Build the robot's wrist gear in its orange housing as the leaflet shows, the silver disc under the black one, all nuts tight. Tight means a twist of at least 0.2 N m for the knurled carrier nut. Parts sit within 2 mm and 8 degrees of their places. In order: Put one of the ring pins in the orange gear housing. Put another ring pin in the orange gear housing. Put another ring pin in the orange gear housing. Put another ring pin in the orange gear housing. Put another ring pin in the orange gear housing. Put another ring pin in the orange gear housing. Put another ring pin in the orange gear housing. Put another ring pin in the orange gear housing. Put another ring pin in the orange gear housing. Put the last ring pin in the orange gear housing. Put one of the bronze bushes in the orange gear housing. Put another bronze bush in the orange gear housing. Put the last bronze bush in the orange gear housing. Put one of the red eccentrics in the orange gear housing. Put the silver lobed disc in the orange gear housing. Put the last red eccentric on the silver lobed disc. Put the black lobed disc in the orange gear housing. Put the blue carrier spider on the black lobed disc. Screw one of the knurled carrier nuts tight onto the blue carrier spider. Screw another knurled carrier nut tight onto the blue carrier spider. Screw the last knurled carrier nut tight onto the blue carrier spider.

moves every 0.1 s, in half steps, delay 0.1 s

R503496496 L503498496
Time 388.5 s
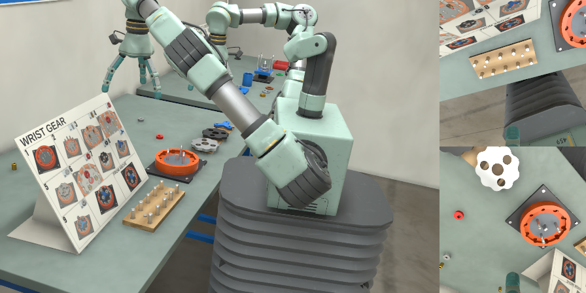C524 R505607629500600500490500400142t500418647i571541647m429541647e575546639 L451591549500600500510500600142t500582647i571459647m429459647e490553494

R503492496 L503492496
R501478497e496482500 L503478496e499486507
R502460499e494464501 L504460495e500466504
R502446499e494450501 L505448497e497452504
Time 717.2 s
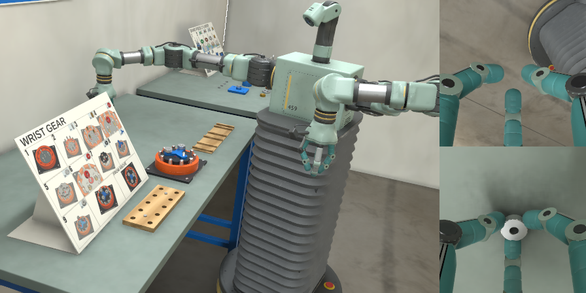C524 R399665680500600500440500580020t500483646i517510646m485509647e466600704 L582636541500600500425500566021t500518646i516491647m484491647e651571525

R578460418500454500500
R588470410500448500500
R591476404500446500500t500510495i487493493m514492492
R594478405500446500500t500512494i485492492m516491491
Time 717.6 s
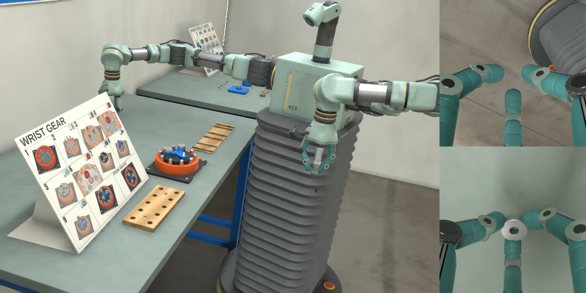C524 R411658668500600500423500564020t500483646i517510646m485509647e468599710 L583636541500600500425500566021t500518646i516491647m484491647e651571525

R593480403499446498500t500513493i484491491m517490489
R593480403499446498500t500513494m517490490
R593482403499446498500
R594480402500446500500t500510495i486492493m515492492e481486458 Le497502499
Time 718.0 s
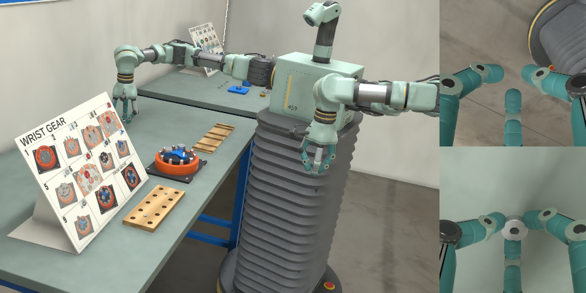C524 R426655651500600500407500536019t500484646i517510646m485509646e468598709 L582636541500600500425500566021t500518646i516491647m484491647e651571525

R595480404500446500500t500508496i489494495m512493494
R593478403499446498500
R593480403499446498500t500509496
R593482403499446498500
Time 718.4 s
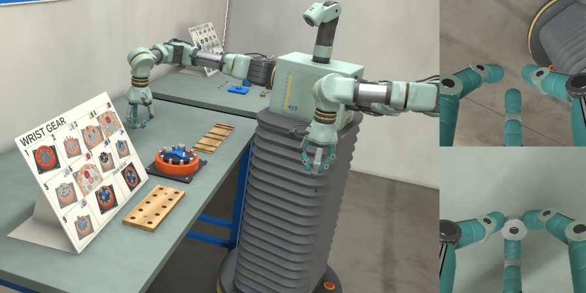C524 R442652634499600500400499504020t500483646i517510646m485508646e464596701 L582636541500600500425500566021t500518646i516491647m484491647e651571525

R593482403500446500500
R593480403499446498500
R593480403499446498500
R594480405499446498500
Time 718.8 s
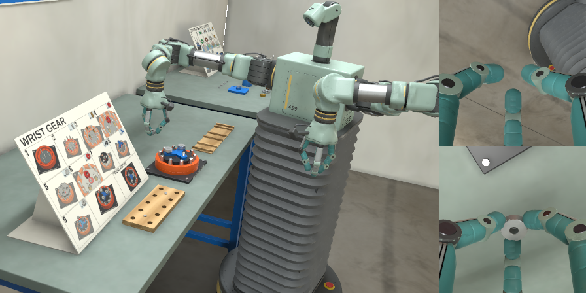C524 R458649617500600500404500472020t500483646i517510646m485508646e461593688 L582636541500600500425500566021t500518646i516491647m484491647e651571525

R594480405500444500500
R592482406500446500500
R587486409498450501500
R578492418499456498500
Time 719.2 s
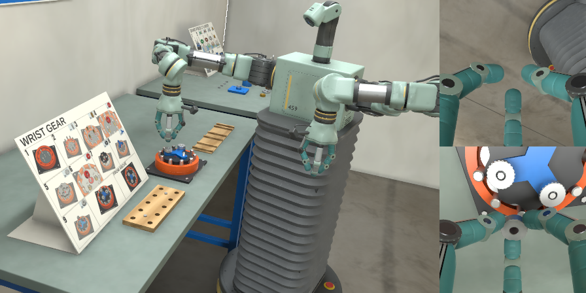C524 R473647600500600500419500442020t500483646i517510646m485508646e459590669 L582636541500600500425500566021t500518646i516491647m484491647e651571525

R561504437499466498500
R545512457499478498500
R525512479
R511506491
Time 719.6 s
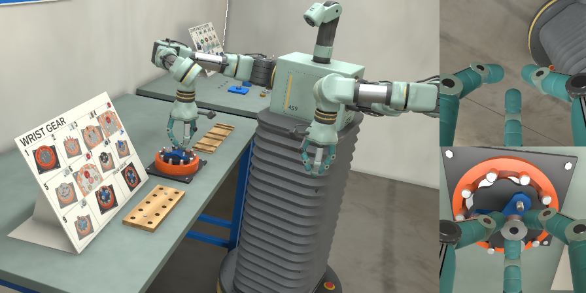C524 R485647588500600500434501425020t500483646i517510646m485508646e461589654 L583636540500600500425500566021t500518646i516491647m484491647e651571525

hold
hold
hold
hold
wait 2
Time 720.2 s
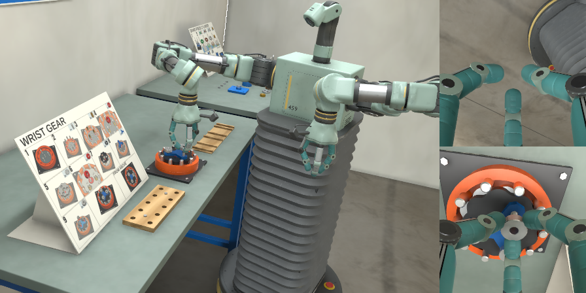C524 R486648587501600500435500424020t500483646i517510646m485508646e461589653 L583636541500600500425500566021t500518646i516491647m484491647e651571525

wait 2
R501500502
R501504502
R503508501
R503510501
R503510501
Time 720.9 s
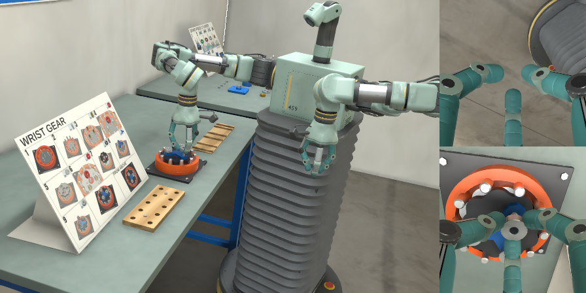C524 R486649587501600500434500424020t500483646i517510646m485508646e461590653 L583636541500600500425500566021t500518646i516491647m484491647e651571525

R503510501501500502500
R503508501
R503508501
R501508502
